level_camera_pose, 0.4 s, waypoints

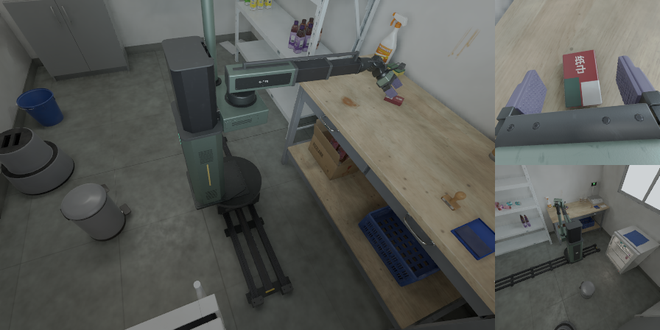R 821 734 1097, 71 50 -50, -58 0 -82, 94. Base. Camera 1697, 4 79 61, 100 -5 0
R705684524571550450442500418094 B500500500

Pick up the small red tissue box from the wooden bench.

R715690518565563458446501416094
